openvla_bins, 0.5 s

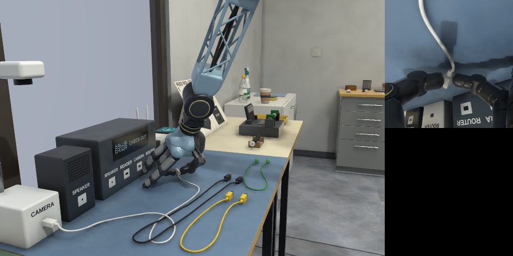R -48 142 1049, -23 78 58, -91 5 -42, 11, tips 0 -19 157, 30 107 171, 0 15 162, -30 95 176. Camera 382, -1 -98 -21

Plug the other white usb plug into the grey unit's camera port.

128 124 127 128 128 128 0 128 123 131 128 128 128 128 134 131 128 127 129
